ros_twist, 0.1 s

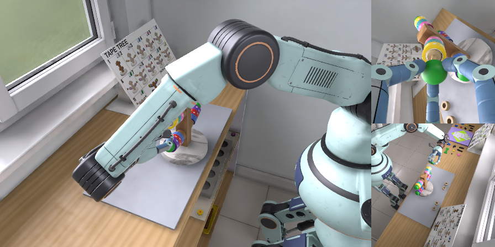R 439 180 229, 0 -96 -27, -11 27 -96, 27, tips 0 -19 145, 19 11 146, -20 11 146. Base. Camera 147 674 708, 31 -71 -63, -92 -40 -1

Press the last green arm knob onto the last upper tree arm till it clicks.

twist: {linear: {x: 0.002, y: -0.089, z: -0.026}, angular: {x: 0.11, y: -0.04, z: 0.00}}
gripper: {position: 0.012}
thumb: {thumb_x: 0.000, thumb_y: 0.000, thumb_z: 0.000}
index: {index_x: 0.000, index_y: 0.000, index_z: 0.000}
middle: {middle_x: 0.000, middle_y: 0.000, middle_z: 0.000}
cmd_vel: {linear: {x: 0.000, y: 0.000}, angular: {z: 0.00}}
